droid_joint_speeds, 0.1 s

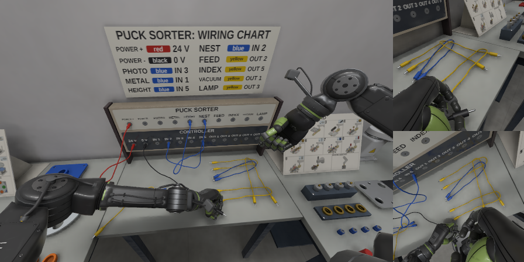R joints 121 89 -95 116 119 -90 106, 351 -298 329, -4 87 -49, 37 -44 -82, 14, tips 17 27 106, 17 67 108, 7 43 74, -10 40 66, -21 40 59. L joints 78 6 -114 98 45 -24 83, 321 -189 28, -39 -35 -85, -68 73 1, 1, tips 18 -34 106, 18 -56 108, 7 -44 67, -10 -41 59, -21 -40 53. Torso joints 471. Base. Head -17 36. Camera 106 -29 605, 77 -24 -59, -29 -96 0

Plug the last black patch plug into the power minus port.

[0.02, -0.01, 0.02, -0.01, 0.01, -0.02, 0.02, 0.86, 0.000, 0.000, 0.000, 0.000, 0.000, 0.000, 0.000, 0.000, 0.000, 0.000, 0.000, 0.000, 0.000, 0.000, 0.000, 0.12, 0.43, 0.38, 0.78, -0.32, -0.83, 0.86, 1.00, 0.000, 0.000, 0.000, 0.000, 0.000, 0.000, 0.000, -0.001, -0.027, -0.009, -0.006, -0.014, -0.003, -0.012, -0.017, -0.009, 0.000, 0.000, 0.00, 0.00, 0.00]
